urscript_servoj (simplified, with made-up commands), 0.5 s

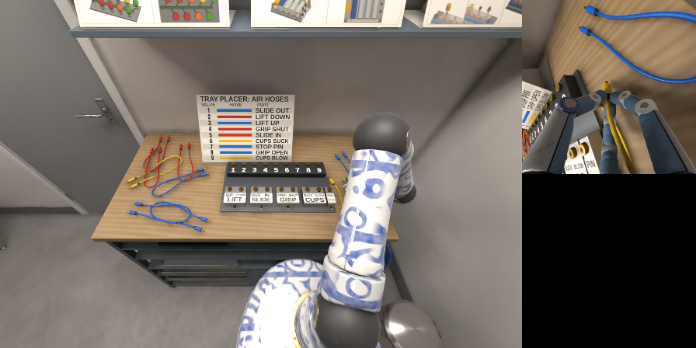R joints 12 49 -35 113 106 59 41, 553 -214 41, 68 22 -70, -67 -20 -72, 5, tips 0 -12 148, 8 6 148, -8 6 147. Torso joints 592. Base. Head 0 50. Camera 17 151 732, 64 0 -77, 0 -100 0
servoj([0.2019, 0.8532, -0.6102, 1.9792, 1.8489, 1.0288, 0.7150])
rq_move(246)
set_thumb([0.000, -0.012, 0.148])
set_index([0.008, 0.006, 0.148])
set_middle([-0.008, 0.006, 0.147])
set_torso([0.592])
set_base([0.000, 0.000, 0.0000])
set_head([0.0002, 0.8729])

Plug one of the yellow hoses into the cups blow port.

servoj([-0.0552, 0.7869, -0.8128, 1.7564, 1.2112, 0.8978, 1.4652])
rq_move(255)
set_thumb([0.000, 0.001, 0.142])
set_index([0.004, 0.001, 0.145])
set_middle([-0.003, -0.002, 0.144])
set_base([0.000, 0.000, -0.0001])
